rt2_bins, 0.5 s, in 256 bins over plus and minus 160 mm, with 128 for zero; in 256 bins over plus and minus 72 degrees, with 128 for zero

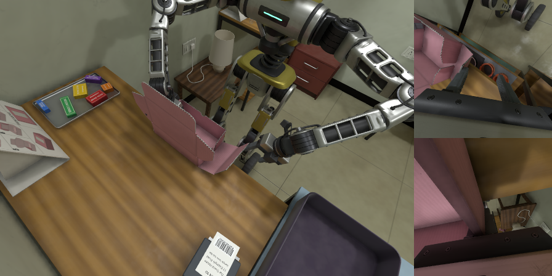R 439 -160 805, -38 -1 -93, 2 -100 0, 9. L 415 225 865, 1 -48 -88, -26 85 -46, 65. Base. Camera 869 283 1500, -50 -30 -82, -64 76 11

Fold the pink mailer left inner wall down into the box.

0 128 128 128 128 128 128 255 137 57 146 112 115 111 105 128 128 128
